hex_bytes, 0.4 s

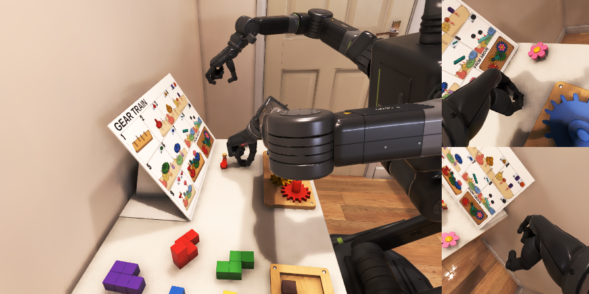R -7 292 982, 0 100 -1, -97 0 -24, 29, tips 16 17 107, 16 77 108, 6 44 74, -10 40 66, -21 39 60. L 54 465 708, 0 100 0, 78 -1 -63, 10, tips 15 -28 124, 15 -62 125, 7 -44 72, -10 -40 63, -21 -40 57. Base. Camera 1235, -2 50 86, 100 4 0

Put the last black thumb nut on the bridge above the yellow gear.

800800800800800800B368008008008008008008008008008008008008008008007C49905617FE8016BCFFF8017E87FB8018168008017FC7D08017FF7D97FC7FF7DF800800800
